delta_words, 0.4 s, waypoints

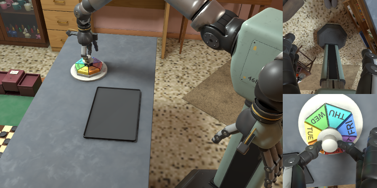R -240 744 1105, 0 100 -1, 15 1 99, 26, tips 0 -23 144, 23 84 143, 0 20 146, -23 78 145. L 263 521 369, 0 100 0, -70 0 71, 126, tips 0 76 145, 23 -74 147, 0 -74 147, -23 -74 147. Base. Camera 836, 2 67 75, 100 -4 0

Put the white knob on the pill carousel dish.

R down 2 away 1 tipaway 0 close 14t500512496i500505497m500483493r500501499 L right 0 tipaway 0
